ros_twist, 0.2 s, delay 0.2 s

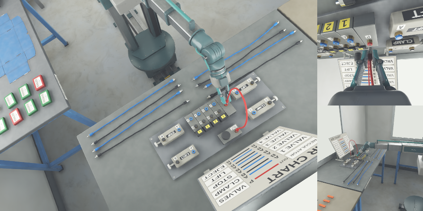R 929 40 94, 65 -12 -75, 17 98 0, 12. Base. Camera 1158 -244 1066, -36 1 -93, 51 84 -19

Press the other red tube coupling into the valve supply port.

twist: {linear: {x: -0.001, y: 0.004, z: -0.034}, angular: {x: 0.00, y: 0.00, z: 0.00}}
gripper: {position: 0.000}
cmd_vel: {linear: {x: 0.000, y: 0.000}, angular: {z: 0.00}}
